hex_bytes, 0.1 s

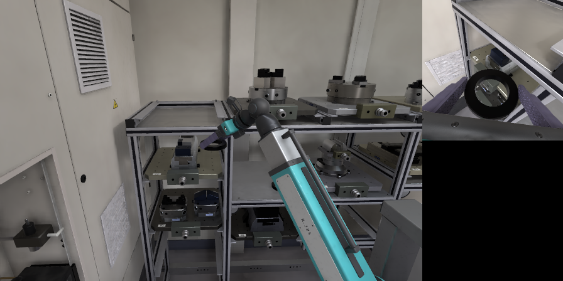R 6 316 888, -57 63 53, 68 0 74, 110. Camera 675, 0 33 94, 100 1 0

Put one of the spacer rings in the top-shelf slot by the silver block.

90376883C8108107F9380
